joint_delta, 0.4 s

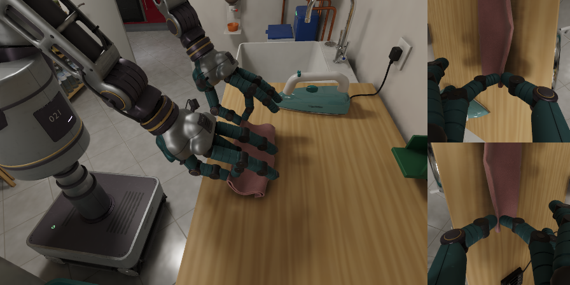R joints -2 48 -12 103 0 -4 -9, 858 -206 976, 54 11 -83, 84 -4 54, 3, tips 0 -18 230, 37 124 232, 0 13 232, -37 124 232. L joints -11 54 -11 99 -36 -3 32, 871 37 980, 52 -24 -82, -84 4 -54, 0, tips 0 19 230, 37 -124 232, 0 -9 229, -37 -124 232. Torso joints 221. Camera 935 -614 1489, -19 70 -69, 98 17 -9

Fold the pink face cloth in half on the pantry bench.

R530502522590479363491497t500506498i500500500m500491497r500501500 L392534361592565337501500t500476489i500500500m500529485r500499500 T498
